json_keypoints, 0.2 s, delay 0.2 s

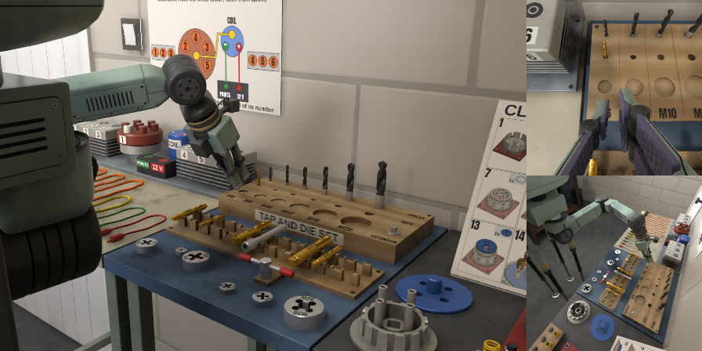R 748 174 84, 54 1 -84, 1 -100 0, 12. Base. Camera -40 -521 416, 75 59 -30, 62 -78 1
{"arm": {"points": [683.4, 173.2, 185.2, 748.4, 189.9, 84.5, 748.6, 157.9, 84.4]}, "base": [0.0, 0.0, 0.000]}

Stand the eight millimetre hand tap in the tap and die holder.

{"arm": {"points": [688.3, 158.2, 206.6, 716.7, 174.5, 90.1, 716.9, 142.5, 90.0]}}
